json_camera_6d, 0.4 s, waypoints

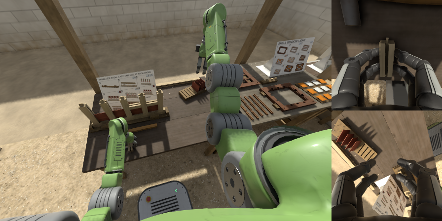R 212 -248 703, 1 60 80, -24 78 -58, 43, tips 19 -29 147, 18 29 147, -18 29 147, -18 -29 147. L -241 232 790, 0 61 80, 97 -20 15, 21, tips 18 18 146, 18 -19 146, -18 -19 146, -18 18 146. Base. Head -14 53. Camera 1537, 0 -60 -80
{"right": {"position": [0.212, -0.248, 0.703], "rotation": [0.971, 0.182, -0.155, -0.239, 0.777, -0.582], "gripper": 0.043, "thumb": [0.019, -0.029, 0.147], "index": [0.018, 0.029, 0.147], "middle": [-0.018, 0.029, 0.147], "ring": [-0.018, -0.029, 0.147]}, "left": {"position": [-0.241, 0.232, 0.790], "rotation": [-0.248, -0.771, 0.587, 0.969, -0.195, 0.153], "gripper": 0.021, "thumb": [0.018, 0.018, 0.146], "index": [0.018, -0.019, 0.146], "middle": [-0.018, -0.019, 0.146], "ring": [-0.018, 0.018, 0.146]}, "base": [0.000, 0.000, 0.000], "head": [-0.247, 0.919]}

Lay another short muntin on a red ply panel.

{"right": {"position": [0.212, -0.248, 0.703], "rotation": [0.971, 0.182, -0.155, -0.239, 0.777, -0.582], "gripper": 0.042, "thumb": [0.019, -0.029, 0.147], "index": [0.018, 0.029, 0.147], "middle": [-0.018, 0.029, 0.147], "ring": [-0.018, -0.029, 0.147]}, "left": {"position": [-0.236, 0.207, 0.720], "rotation": [-0.414, -0.726, 0.550, 0.910, -0.327, 0.254], "gripper": 0.006, "thumb": [0.018, -0.013, 0.129], "index": [0.018, 0.026, 0.117], "middle": [-0.018, 0.024, 0.119], "ring": [-0.018, -0.025, 0.119]}, "base": [0.000, 0.000, 0.000], "head": [-0.247, 0.919]}
